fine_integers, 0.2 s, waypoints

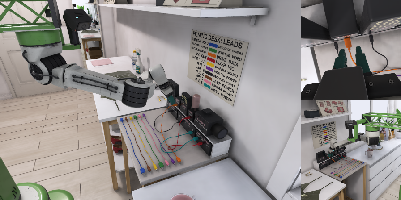R 929 61 951, 43 -1 -90, -2 -100 0, 24. Base. Camera 473 -799 1492, 30 82 -48, 94 -35 -1
92941,6069,95127,30644,-361,6848,2380,0,0,0

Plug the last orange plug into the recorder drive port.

89418,1635,95451,29824,-4115,6609,2380,38,16,-8
